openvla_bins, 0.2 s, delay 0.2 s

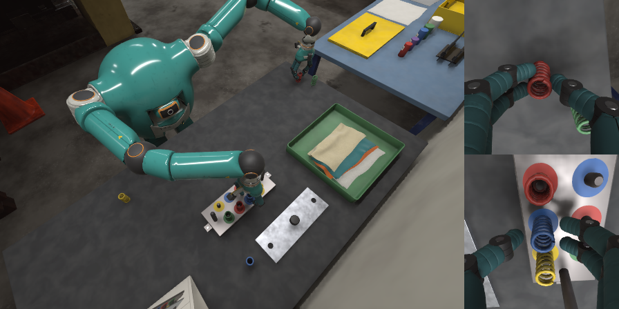R 61 145 740, 6 52 86, -64 -64 43, 37, tips 0 -27 145, 12 26 146, -12 26 146. L 345 -410 1081, 5 52 85, 94 -31 13, 16, tips 0 17 146, 12 -14 147, -12 -19 147. Base. Camera 777, -5 -51 -86

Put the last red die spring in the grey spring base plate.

127 118 111 128 129 130 73 128 128 128 128 128 128 128 128 128 125 118 109 128 128 128 1 128 128 128 128 128 128 128 128 128 128 128 128
